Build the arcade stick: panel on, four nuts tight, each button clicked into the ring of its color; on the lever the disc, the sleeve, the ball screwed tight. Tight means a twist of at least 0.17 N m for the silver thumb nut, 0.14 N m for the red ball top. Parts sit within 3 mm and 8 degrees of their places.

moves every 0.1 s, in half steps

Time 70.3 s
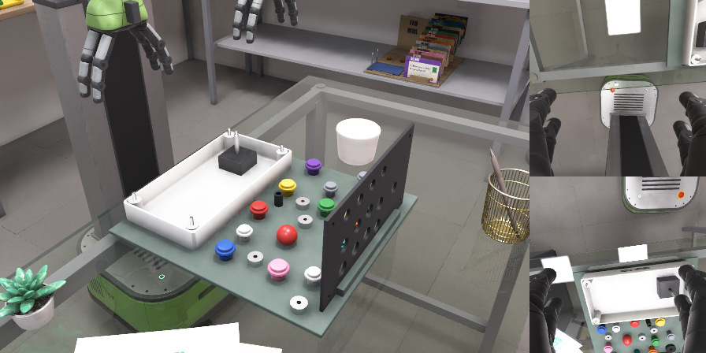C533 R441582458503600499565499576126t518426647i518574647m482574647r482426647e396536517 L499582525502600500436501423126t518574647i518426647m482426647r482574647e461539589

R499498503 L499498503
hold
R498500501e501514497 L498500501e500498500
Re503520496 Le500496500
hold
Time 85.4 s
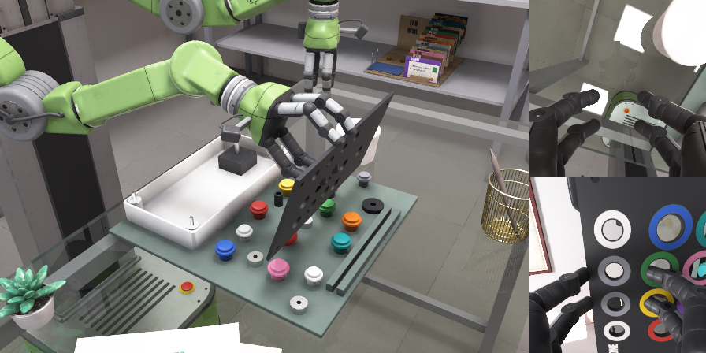C533 R521591405580534450473594521056t518464646i518536646m482536646r482464646e398589448 L528609506502600500478501402039t518528647i518473646m482473646r482527646e457570526

R458492527523500531500
R456496528521500532500
R456498528521500532500
R458500527523500531500
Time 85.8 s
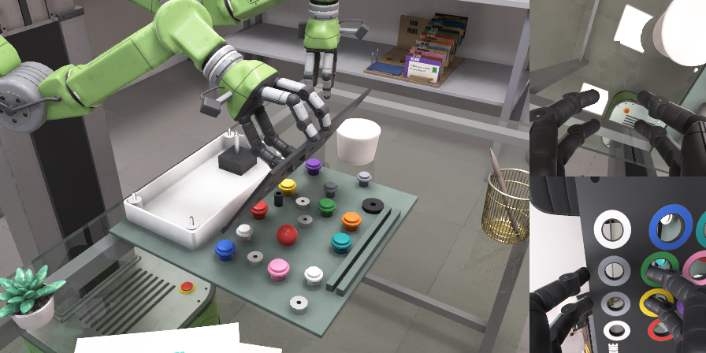C533 R511591412569559458452581534056t518464646i518536646m482536646r482464646e399585448 L528609506502600500478501402039t518528647i518473646m482473646r482527646e457570526

R457504525523500531500
R458504523521502532500
R458504523521502532500
R459504524523502531500
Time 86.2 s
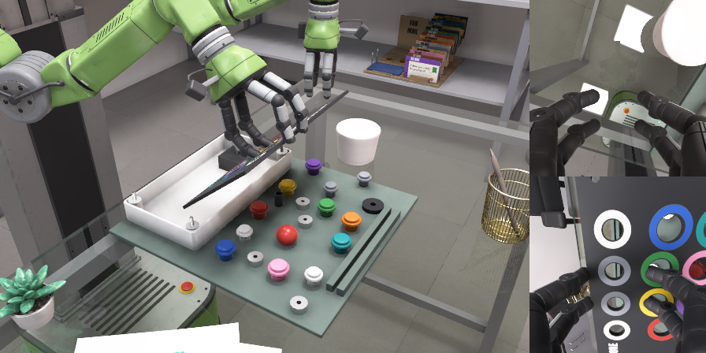C533 R501593418553579469435561545056t518464646i518536646m482536646r482464646e402580447 L528609506502600500478501402039t518528647i518473646m482473646r482527646e457570526

R459506524523502531500
R459510524521502532500
R459514524521502532500
R460516526523502531500
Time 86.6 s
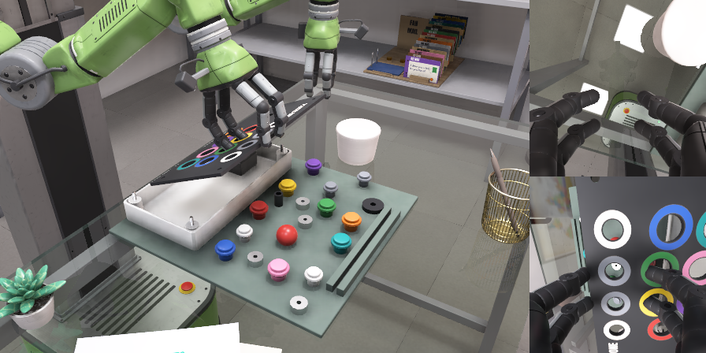C533 R492595425534593483424538552056t518464646i518536646m482536646r482464646e405573446 L528609506502600500478501402039t518528647i518473646m482473646r482527646e457570526

R459518524524502532500
R458524523522502533500
R460528519520502530500
R466532516518502525500
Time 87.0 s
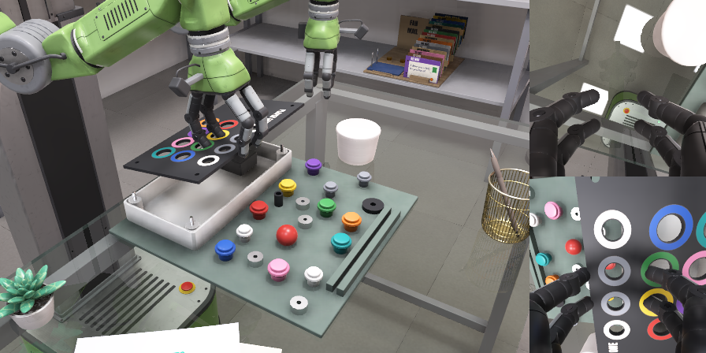C533 R483600431512599498418511556056t518464646i518536646m482536646r482464646e406566445 L528609506502600500478501402039t518528647i518473646m482473646r482527646e457570526

R472534515515502519500
R484528508509502513500
R493522504504500507500
hold
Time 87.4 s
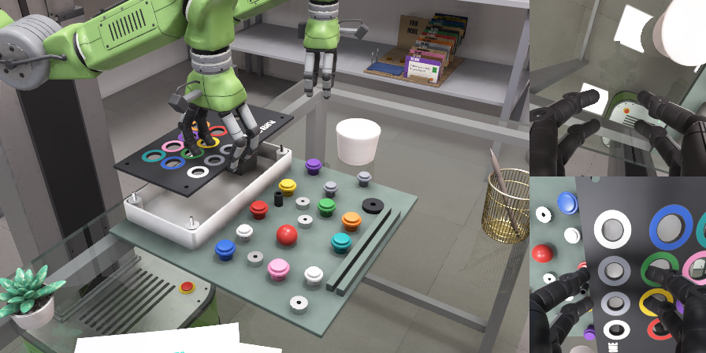C533 R479606433501600505418498557056t518464646i518536646m482536646r482464646e407565445 L528609506502600500478501402039t518528647i518473646m482473646r482527646e457570526

R497502499
hold
hold
R498508501
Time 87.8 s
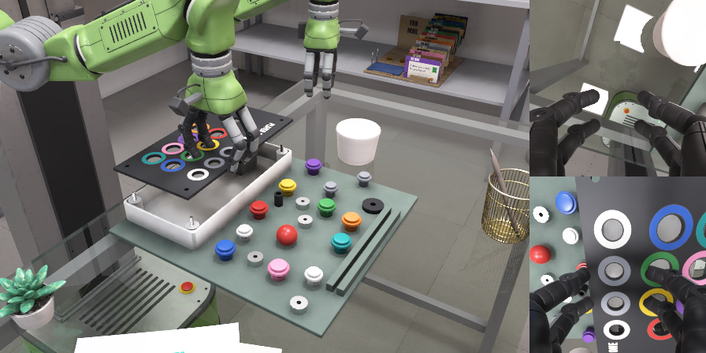C533 R479607433501600505418498557056t518464646i518536646m482536646r482464646e407566445 L528609506502600500478501402039t518528647i518473646m482473646r482527646e457570526

R496520502
R499534503
R501544502503500501500
R501540502
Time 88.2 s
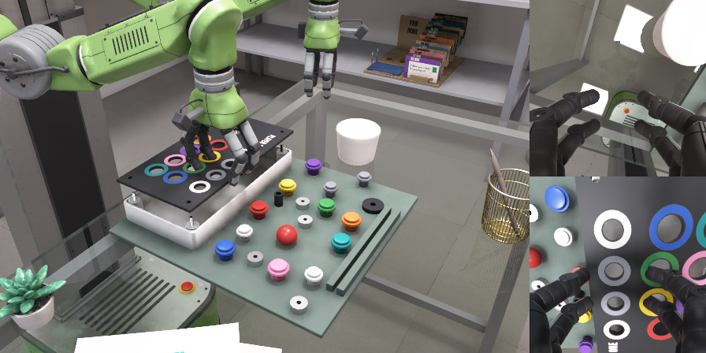C533 R479614433501600505418498557056t518464646i518536646m482536646r482464646e406570445 L528609506502600500478501402039t518528647i518473646m482473646r482527646e457570526

R499532503
R499522503
R498514501
hold
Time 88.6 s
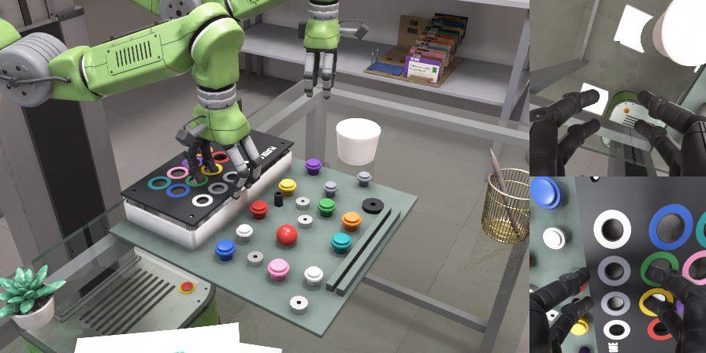C533 R479620434501600506418497557056t518464646i518536646m482536646r482464646e406572445 L528609506502600500478501402039t518528647i518473646m482473646r482527646e457570526

R499500498
hold
hold
R498502501
R498508501
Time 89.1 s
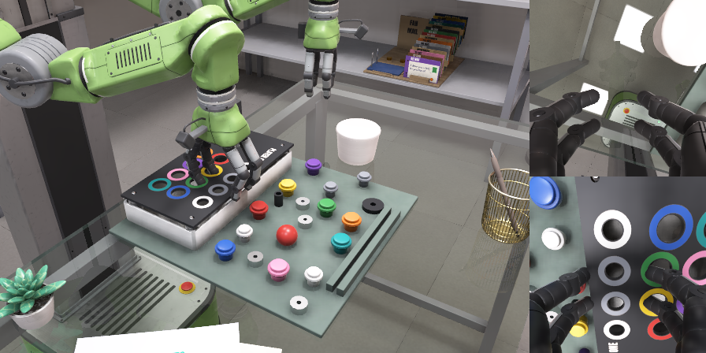C533 R479621433501600506418498557056t518464646i518536646m482536646r482464646e406573445 L528609506502600500478501402039t518528647i518473646m482473646r482527646e457570526

R498512501
R498510501500500500500t500521494i500469491m500469491r500530491
R498506501t500507499i500489499m500489499r500511499
Rt500499500i500500501m500501500r500499500
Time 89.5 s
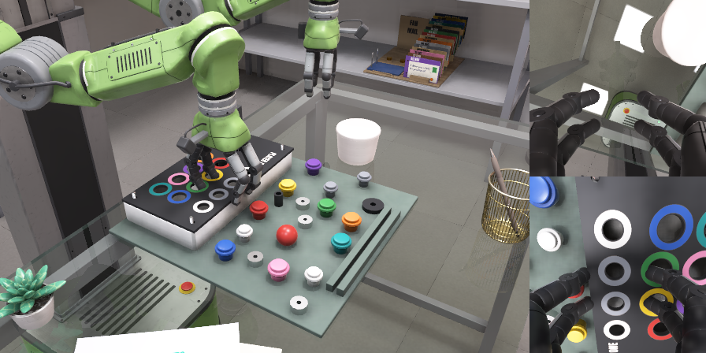C533 R479623434501600505418498557054t518466646i518535646m482535646r482466646e406574445 L528609506502600500478501402039t518528647i518473646m482473646r482527646e457570526

Rt500497500i500503500
Rt500497500i500502500m500502500r500497500
Rt500498500i500502499m500502500r500498500
Rt500496500i500504500m500504500r500496500
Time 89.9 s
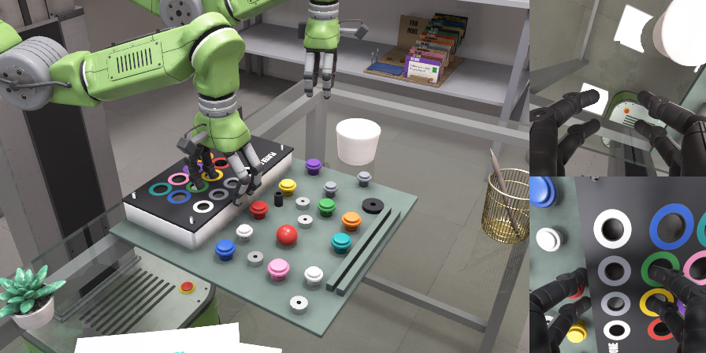C533 R479623434501600506418498557062t518461646i518539647m482539647r482462646e406574445 L528609506502600500478501402039t518528647i518473646m482473646r482527646e458571526

Rm500504500
Ri500502500m500502500
hold
hold
Rt500500501
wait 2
